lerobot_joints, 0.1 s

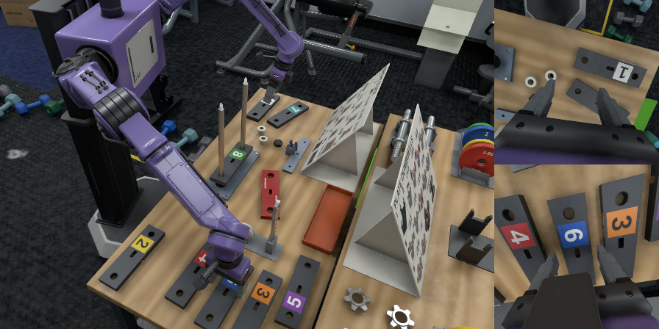R joints 113 40 4 56 -5 -65 -79, 549 -553 785, 0 0 -100, 96 -28 0, 70. L joints 132 -8 1 83 28 -73 12, 527 185 872, -23 -1 -97, 18 98 -6, 73. Torso joints 688. Base. Camera 655 -990 1631, -12 71 -69, 98 21 5
{"right_j1.pos": 113.2, "right_j2.pos": 40.0, "right_j3.pos": 4.0, "right_j4.pos": 55.8, "right_j5.pos": -5.1, "right_j6.pos": -64.6, "right_j7.pos": -79.1, "right_grip.pos": 74, "left_j1.pos": 131.9, "left_j2.pos": -7.9, "left_j3.pos": 1.4, "left_j4.pos": 82.8, "left_j5.pos": 27.7, "left_j6.pos": -73.0, "left_j7.pos": 11.8, "left_grip.pos": 78, "t1.pos": 687.7, "forward.pos": 0.0, "left.pos": 0.0, "turn_left.pos": 0.0}

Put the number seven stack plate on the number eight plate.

{"right_j1.pos": 113.2, "right_j2.pos": 39.9, "right_j3.pos": 4.0, "right_j4.pos": 55.8, "right_j5.pos": -5.1, "right_j6.pos": -64.6, "right_j7.pos": -79.1, "right_grip.pos": 74, "left_j1.pos": 130.7, "left_j2.pos": -6.3, "left_j3.pos": 2.6, "left_j4.pos": 81.6, "left_j5.pos": 23.6, "left_j6.pos": -72.2, "left_j7.pos": 2.3, "left_grip.pos": 78, "t1.pos": 687.7, "forward.pos": 0.0, "left.pos": 0.0, "turn_left.pos": 0.0}
